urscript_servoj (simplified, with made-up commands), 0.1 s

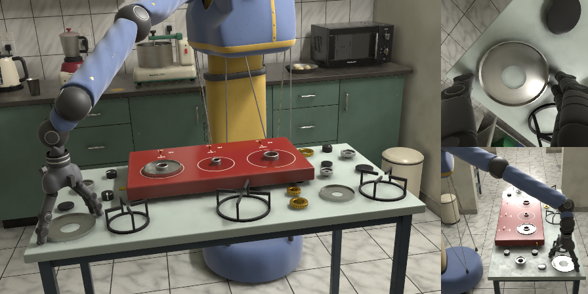R joints 74 47 -129 20 -55 40 -42, 757 -933 20, -1 0 -100, -53 85 0, 152, tips 0 -92 176, 15 91 178, -15 91 178. Torso joints 872. Base. Camera 1953 -950 632, -87 35 -34, 39 92 -5
servoj([1.2955, 0.8201, -2.2483, 0.3492, -0.9650, 0.7017, -0.7257])
rq_move(0)
set_thumb([0.000, -0.092, 0.176])
set_index([0.015, 0.091, 0.178])
set_middle([-0.015, 0.091, 0.178])
set_torso([0.872])
set_base([0.000, 0.000, 0.0000])

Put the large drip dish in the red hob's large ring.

servoj([1.2938, 0.8178, -2.2532, 0.3449, -0.9631, 0.7096, -0.7242])
rq_move(9)
set_thumb([0.000, -0.084, 0.176])
set_index([0.015, 0.081, 0.178])
set_middle([-0.015, 0.081, 0.178])
set_base([0.000, 0.000, 0.0001])
